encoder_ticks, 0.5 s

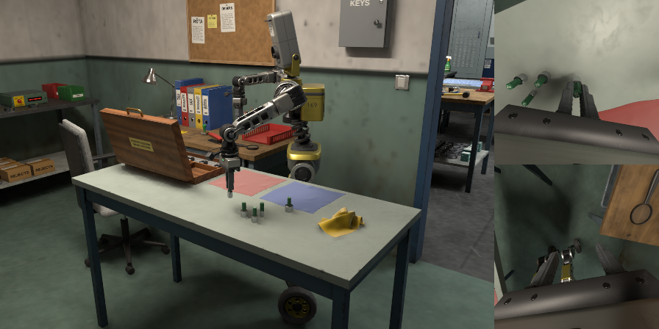R joints 103 73 -103 122 -87 87 -126, 359 -298 172, 0 1 -100, -9 -100 -1, 68. L joints 49 107 -77 83 105 -65 4, 230 647 98, 1 1 -100, 50 -87 0, 13. Torso joints 468. Base. Camera -86 2175 680, 15 -94 -30, -99 -16 -1
3222,2882,877,3441,1059,3041,609,68,2606,3270,1172,2995,3248,1307,2090,13,468,0,0,2048

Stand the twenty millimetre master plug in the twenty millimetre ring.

3221,2882,877,3440,1058,3040,609,68,2638,3320,1259,3177,3197,1219,2221,0,468,0,0,2048
